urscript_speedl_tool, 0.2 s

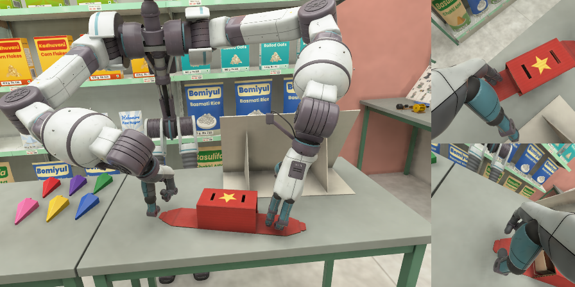R -178 431 665, 3 100 0, 32 -1 95, 24, tips 24 27 133, 25 89 135, 9 54 93. L 144 398 635, -11 79 60, 27 -56 79, 119, tips 21 14 152, 30 -130 154, 6 -130 154. Base. Camera 463, -2 34 94, 100 6 0

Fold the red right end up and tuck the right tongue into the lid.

speedl(in_tool([0.001, 0.003, 0.035, 0.05, 0.07, -0.42]), a=5) # right
rq_move(200) # right
set_thumb([0.000, -0.006, 0.000]) # right
set_index([-0.005, 0.005, 0.000]) # right
set_middle([0.000, 0.000, 0.000]) # right
speedl(in_tool([0.004, 0.003, -0.001, 0.00, 0.00, 0.00]), a=5) # left
rq_move(0) # left
set_thumb([0.000, 0.000, 0.000]) # left
set_index([0.000, 0.000, 0.000]) # left
set_middle([0.000, 0.000, 0.000]) # left
set_base([0.000, 0.000, 0.00])
